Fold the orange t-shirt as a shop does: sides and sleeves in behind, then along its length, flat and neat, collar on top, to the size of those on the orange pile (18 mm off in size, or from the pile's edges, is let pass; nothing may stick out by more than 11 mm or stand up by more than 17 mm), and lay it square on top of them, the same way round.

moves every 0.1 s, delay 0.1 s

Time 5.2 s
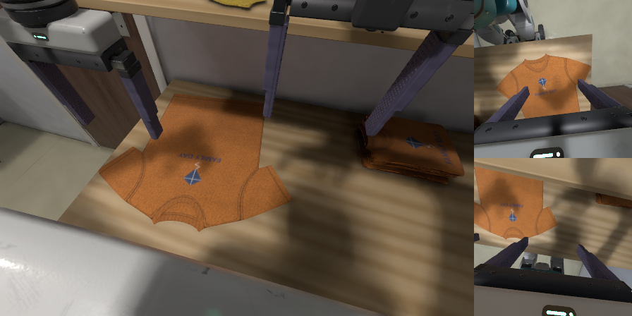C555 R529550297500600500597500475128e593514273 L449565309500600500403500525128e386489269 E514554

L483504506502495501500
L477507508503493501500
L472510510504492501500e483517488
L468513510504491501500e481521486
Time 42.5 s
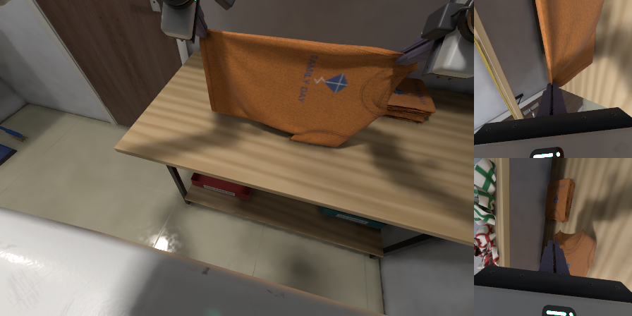C555 R587553347521566572481575437003e623509242 L480553379505565576482575437003e406517304 E514554

R500475498512500496500 L500476498512500496500
R500478499511500497500 L500477498512500496500
R500479499511500497500 L500479499511500497500
R500481499510500497500e502498494 L499481499510500497500
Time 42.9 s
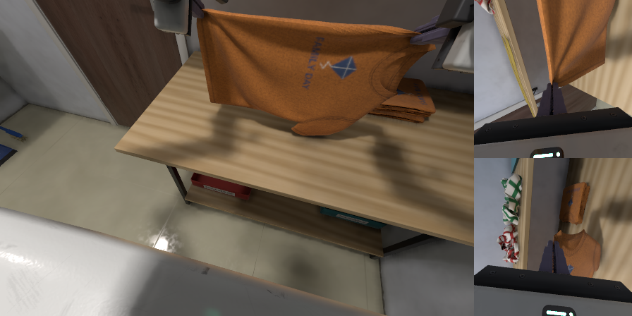C555 R586542346524551583485586451003e625509239 L480542377508550587486586452003e402515301 E514554

R500485499509500497500 L499485499509500498500
R500488499507500498500 L500488499507500498500
R501494500504500499500 L500493500
R500498500
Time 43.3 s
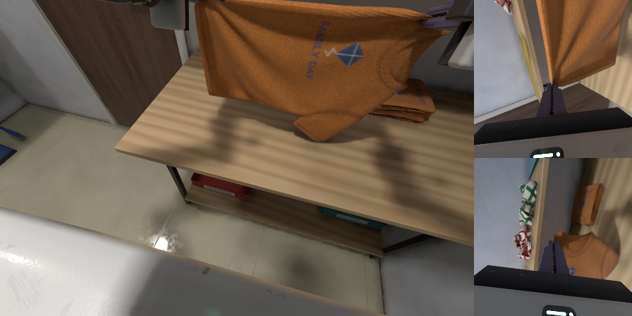C555 R586535346526539589489592463003e626509237 L480535377509538592489592463003e400516300 E514554

hold
hold
R505494522500501499500 L505496522501498501500
R511490543 L510492543502496502500
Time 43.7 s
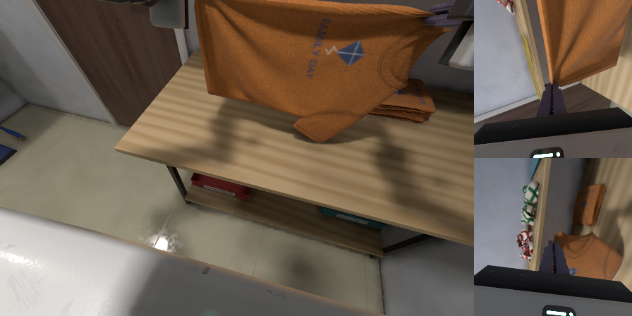C555 R586535346526538589489593464003e626509236 L480534377510537592490593464003e400516300 E514554

R513495553e485496525 L513496553501496502500
R513499549 L513499549501496501500
R508502531 L508502531501497501500
R504508513 L504509513501498501500
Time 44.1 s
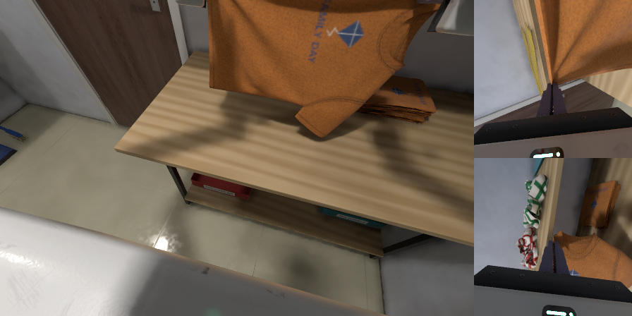C555 R591532366527538588489592463003e620508247 L485532397503537593490593464003e413515307 E514554

R501518503 L501518503501498501500
R500526500 L500526500501498501500e504507503
R500530497 L500530499
R499529493500501500500 L499528497501499500500
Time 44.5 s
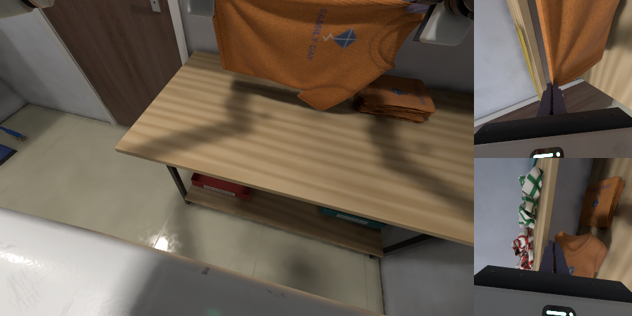C555 R592539369527538589490593464003e620512249 L485540401499536593489593464003e417517309 E514554

R497526488 L498526492500499501500
R496525484500501500500 L497525488500499501500
R496523481500502500500e505508496 L496523485500499501500
R495519481e504505496 L496519485
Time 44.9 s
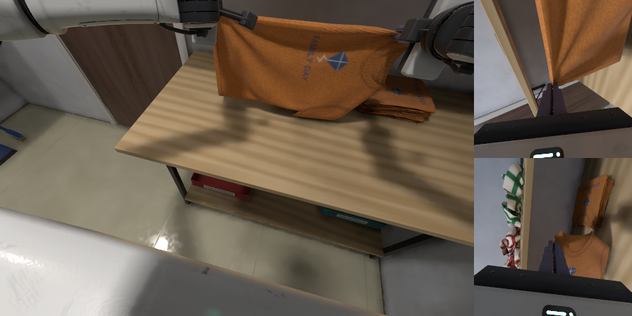C555 R591551364528538588489593464003e622517249 L485552398497535594489593465003e416522309 E514554

R496512488e502503498 L497511490500499500500
L499504497
hold
L500500500
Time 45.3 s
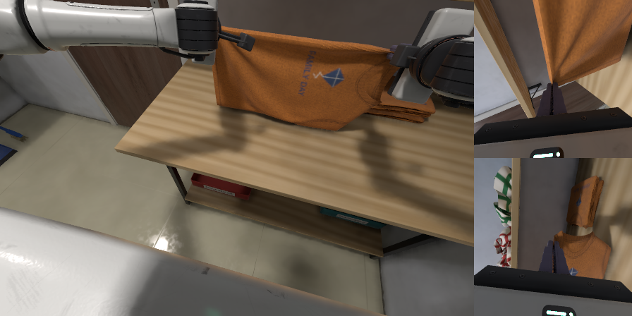C555 R590557359529538588489593464003e623519248 L484557393496535594489593465003e415525309 E514554

R500499500
hold
hold
hold
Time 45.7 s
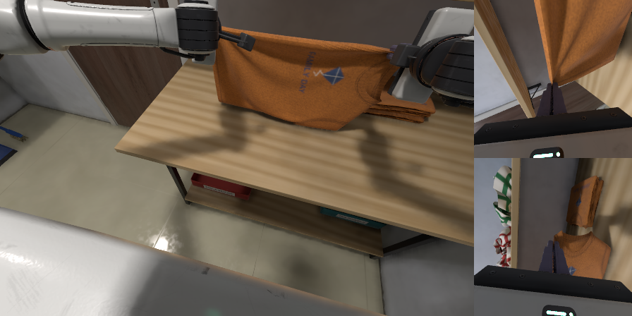C555 R590557359529538588489593464003e623519248 L484557393496535594489593465003e415525309 E514554

hold
hold
hold
hold
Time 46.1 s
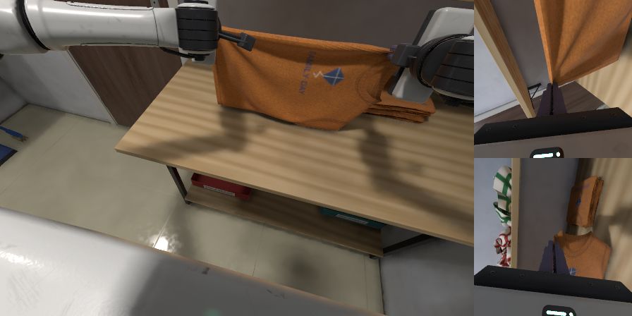C555 R590557359529538588489593464003e623519248 L484557393496535594489593465003e415525309 E514554

hold
hold
hold
hold
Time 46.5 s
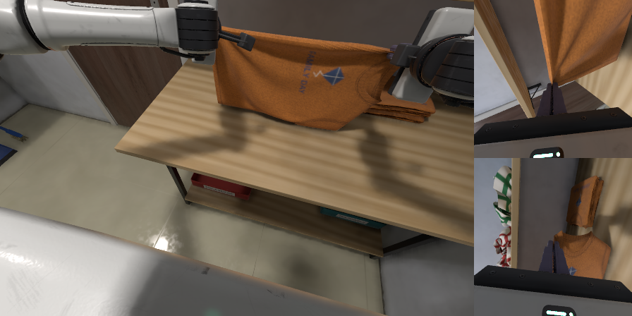C555 R590557359529538588489593464003e623519248 L484557393496535594489593465003e415525309 E514554

hold
hold
hold
hold
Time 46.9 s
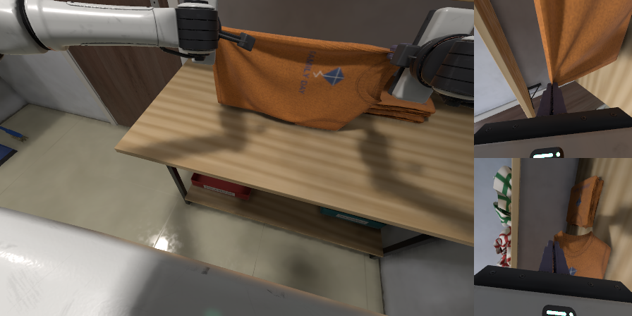C555 R590557359529538588489593464003e623519248 L484557393496535594489593465003e415525309 E514554

hold
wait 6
R498502492499500501500 L498502492498500501500
R496504485497500501500 L496504484496500502500
R496504482496500501500 L495504481496499502500
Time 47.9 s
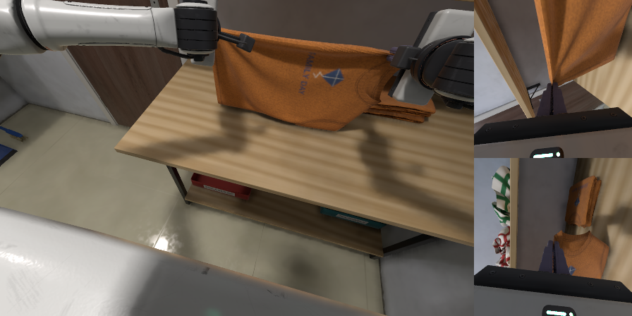C555 R589558357528539587488592463003e623519247 L483558391496537593488592463003e414524309 E514554

R496506482495500502500 L495506482495499502500
R496509482494500502500 L495509482494500502500
R495510482493500502500 L495510482493500502500
R495512483493500502500 L495512482492499502500
